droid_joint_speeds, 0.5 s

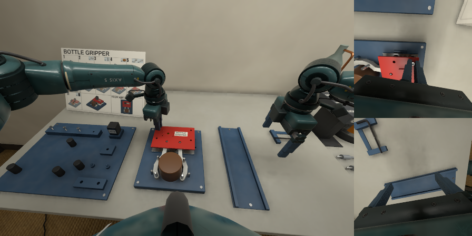R joints 94 69 -90 115 -87 93 -39, 400 -310 937, 0 0 -100, -100 9 0, 110. L joints 98 21 -106 85 -81 78 -43, 498 73 891, 0 0 -100, 96 -26 0, 8. Torso joints 345. Base. Head 0 42. Camera 113 0 1279, 74 0 -67, 0 -100 0

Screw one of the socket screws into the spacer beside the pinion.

[0.00, 0.00, 0.00, 0.00, 0.00, 0.00, 0.00, 0.00, -0.06, 0.02, 0.09, 0.01, -0.06, 0.05, -2.24, 1.00, 0.001, 0.000, 0.000, 0.000, 0.00, 0.00]
